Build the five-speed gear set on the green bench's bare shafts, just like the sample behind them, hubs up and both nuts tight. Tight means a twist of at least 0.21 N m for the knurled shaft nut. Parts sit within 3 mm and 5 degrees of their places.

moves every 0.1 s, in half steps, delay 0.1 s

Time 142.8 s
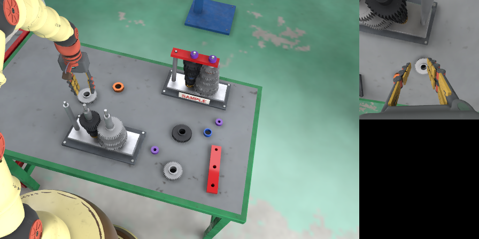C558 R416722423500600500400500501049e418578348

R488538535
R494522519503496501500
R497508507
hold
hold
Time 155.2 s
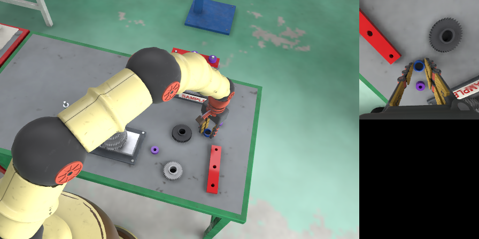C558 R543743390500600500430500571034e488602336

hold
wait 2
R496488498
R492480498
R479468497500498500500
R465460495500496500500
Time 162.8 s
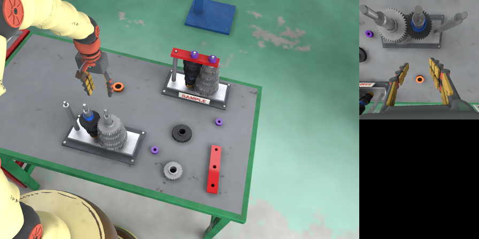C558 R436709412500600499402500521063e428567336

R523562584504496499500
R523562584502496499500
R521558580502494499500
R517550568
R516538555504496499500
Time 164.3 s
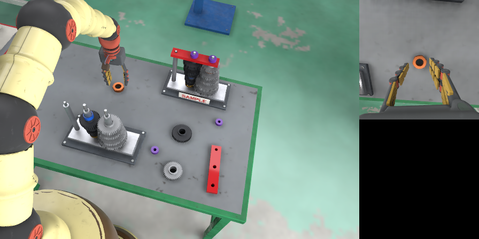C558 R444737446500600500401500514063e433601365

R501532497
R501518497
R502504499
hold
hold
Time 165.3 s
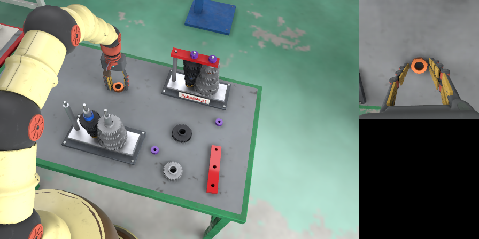C558 R444743446500600500401500514060e433605367

hold
hold
hold
hold
hold
R501486494
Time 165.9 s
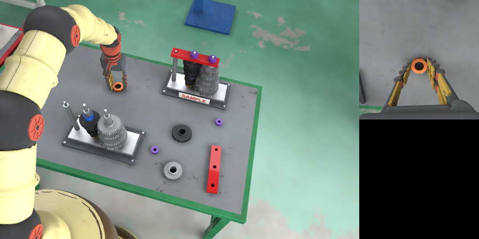C558 R444743446500600500401500514047e433605367

R502472489
R503450476
R503432462500502500500
R504422442500504500500
R505418429
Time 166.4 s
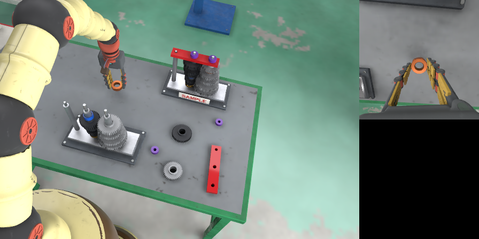C558 R444733440500600501401500515047e433596361

R505418422498504501500
R505418419497506499500
R507420418
R506418421498504501500
R507418418497506502500
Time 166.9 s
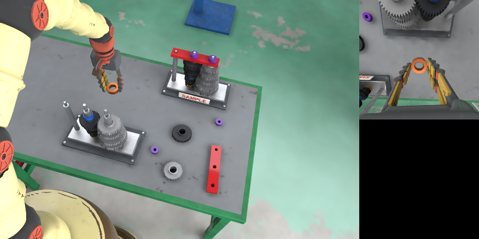C558 R445711418501600501402500519047e432573342

R507418418
R505418419497504499500
R505420419497506499500
R506426416497506499500
R507436415498504501500
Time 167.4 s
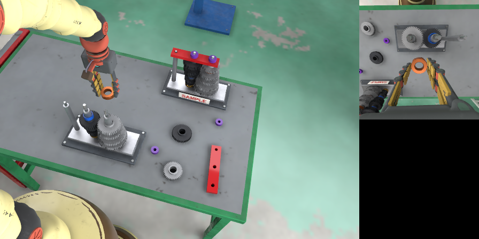C558 R446690396500600501403500523047e430556318

R506454421498504501500
R505472429497504499500
R504490449
R502498467498502501500
R503500483498502501500
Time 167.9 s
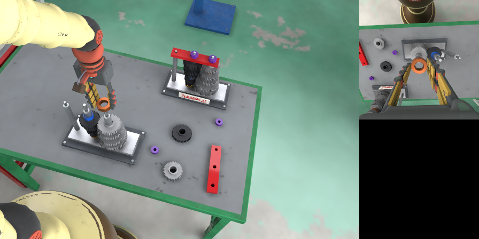C558 R447682379500600501403500526047e427548299

hold
hold
hold
R501504497
R501514497
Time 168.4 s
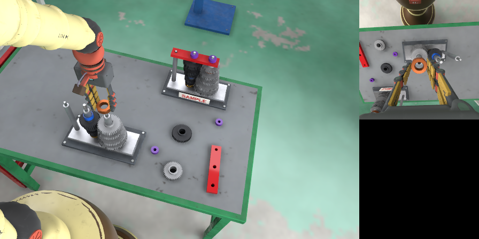C558 R447683377500600500404500527047e427548298

R502530499
R503544501
R503556498
R502558496
R499554496
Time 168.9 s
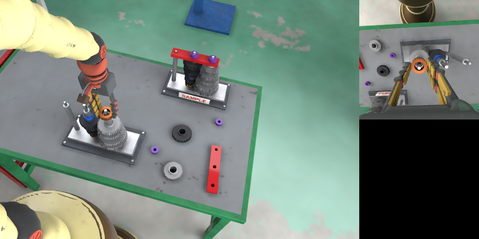C558 R447697378500600500404500527047e429552307

R499544496
R501528497
R502516496500500500515
hold
R501498497
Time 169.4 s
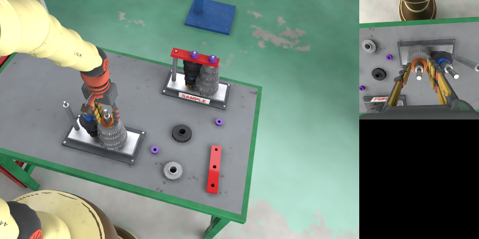C558 R447705378500600500404500527047e431555312

R501496497
hold
hold
hold
hold
R501486497
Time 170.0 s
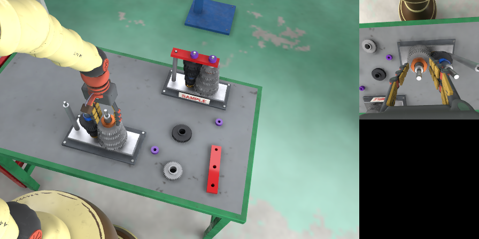C558 R447705378500600500404500527062e431556313

R501474497
R503454498
R505438497500500500487
R512420499500502500500
R523414501500504500500
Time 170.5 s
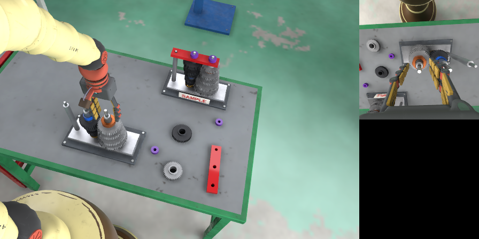C558 R448694378500600500404500527062e429550304

R539430505500506500500
R553458507500508500500
R568492512498512501500
R579522514498514501500
R583550511500514500500
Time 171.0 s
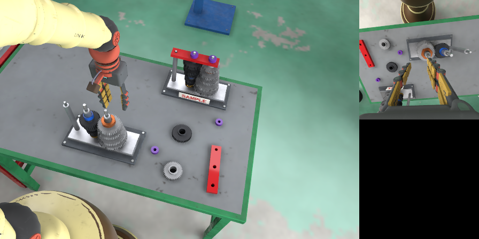C558 R459682379500600500406499533049e431549302

R583564509501514497500
R582570507501514497500
R582572510501514497500
R580574511501514497500
R580574511502514499500
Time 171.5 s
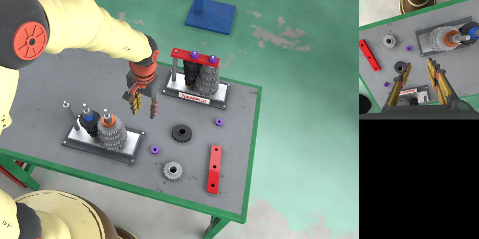C558 R482700383499600499411499546049e445558317

R580574511503514498500
R579574509502514496500
R577572510501514497500
R573568511501514497500
R563558510502512496500
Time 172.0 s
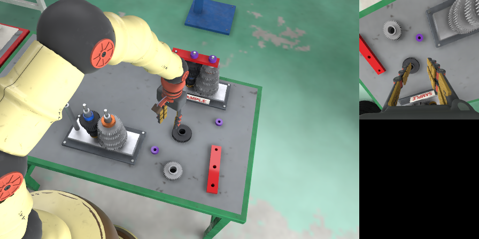C558 R504720386499600499418499557049e463574329

R549546508503508498500
R534530504502506499500
R518516502
R507506500
hold
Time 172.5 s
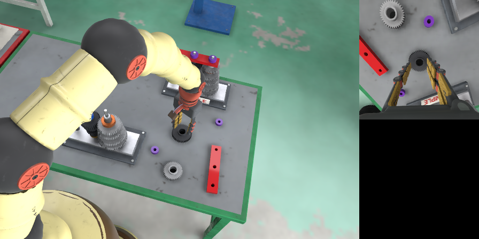C558 R517733388499600500423499563049e473585334

hold
hold
hold
R497496499
R496496501
hold
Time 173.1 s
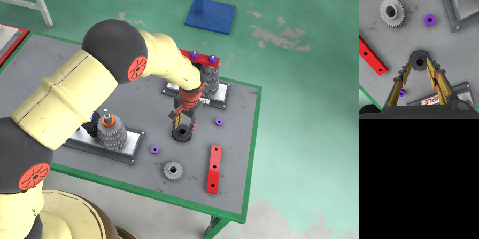C558 R517733388499600500422500563049e472585334

hold
R497496499
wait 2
R497504499
R494512499
R494524499
R496530501
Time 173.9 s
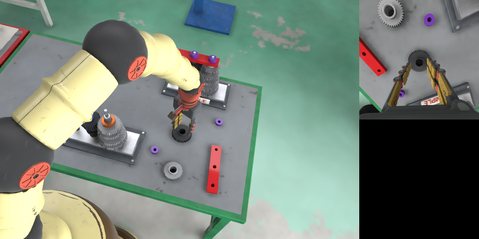C558 R516734388499600500422500563049e473586335

R496526501
R497514499
hold
R498498497
hold
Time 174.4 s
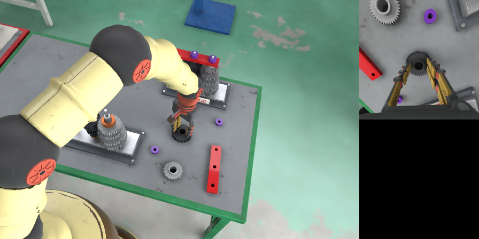C558 R516740389499600500422500563049e474590337

R497498499502500499476
hold
hold
hold
hold
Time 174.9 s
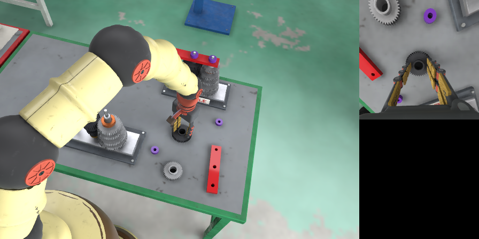C558 R516741389500600501422499563049e474590337

hold
hold
hold
hold
hold
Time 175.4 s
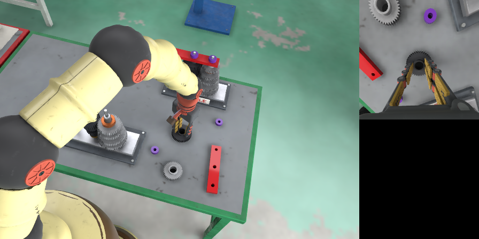C558 R516741389500600501422500563035e474590337

R496488498
R492476498
R480456499499498498500
R467440498499496498500
R451422495500494500500
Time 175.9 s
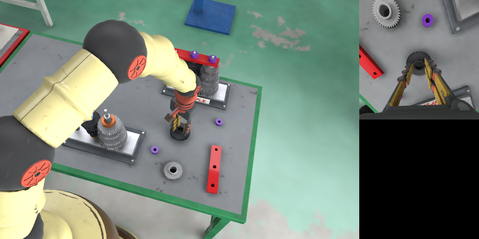C558 R513735389500600500422500562035e472587335

R439414493500492500500
R431412494500490500500
R423416494498490501500
R421416494499488503500
R421414494499488503500
